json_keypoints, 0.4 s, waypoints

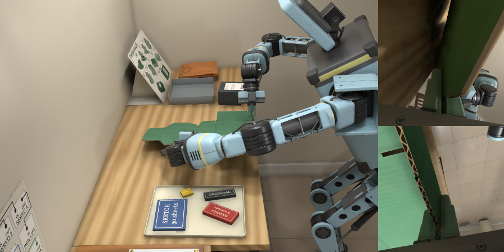R 418 -9 74, -8 51 -85, -99 -16 -1, 3. L 622 183 83, -9 -96 -27, 5 -28 96, 3. Base. Camera 266 1580 970, 23 -84 -50, -97 -22 -7
{"right": {"points": [427.3, -70.2, 176.5, 428.7, -6.7, 74.1, 406.4, -10.4, 74.0]}, "left": {"points": [633.0, 298.1, 115.7, 622.7, 180.0, 93.8, 621.5, 186.4, 71.8]}, "base": [0.0, 0.0, 0.000]}

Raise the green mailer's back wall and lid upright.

{"right": {"points": [428.5, -68.0, 174.9, 428.7, -5.4, 72.1, 409.0, -8.6, 72.0]}, "left": {"points": [634.1, 298.3, 115.6, 623.4, 180.6, 92.5, 623.5, 186.1, 73.1]}, "base": [0.1, 0.1, 0.000]}
